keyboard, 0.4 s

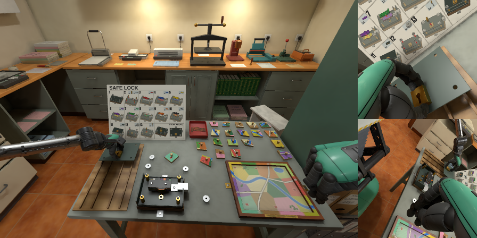R 289 314 155, 0 100 0, -100 0 9, 0, tips 15 59 118, 24 48 125, 5 40 120, -10 42 60, -21 41 54. L -284 540 459, 0 100 0, -3 0 -100, 30, tips 15 -26 124, 24 -71 125, 7 -71 125, -10 -42 56, -22 -41 51. Base. Head 6 34. Camera 1396, 0 60 80, 100 1 0

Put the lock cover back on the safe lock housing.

L> d26 r41 s23 i1 x15
